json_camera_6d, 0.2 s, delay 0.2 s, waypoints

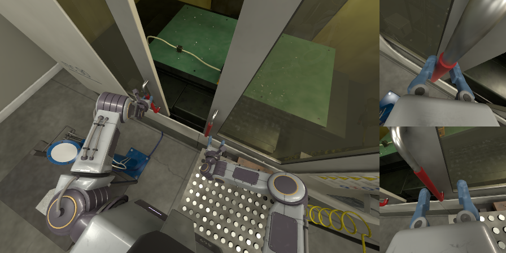R 142 76 673, 32 -67 67, 94 33 -12, 54. L -265 -181 806, 8 -62 78, 100 8 -4, 23. Base. Camera 717, 0 -36 -93
{"right": {"position": [0.142, 0.076, 0.673], "rotation": [0.140, -0.661, -0.737, 0.936, 0.331, -0.119], "gripper": 0.054}, "left": {"position": [-0.265, -0.181, 0.806], "rotation": [0.043, -0.779, -0.625, 0.996, 0.084, -0.037], "gripper": 0.023}, "base": [0.000, 0.000, 0.000]}

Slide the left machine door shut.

{"right": {"position": [0.142, 0.076, 0.673], "rotation": [0.141, -0.661, -0.737, 0.933, 0.338, -0.125], "gripper": 0.054}, "left": {"position": [-0.225, -0.163, 0.799], "rotation": [0.051, -0.780, -0.624, 0.995, 0.093, -0.035], "gripper": 0.000}, "base": [0.000, 0.000, 0.001]}
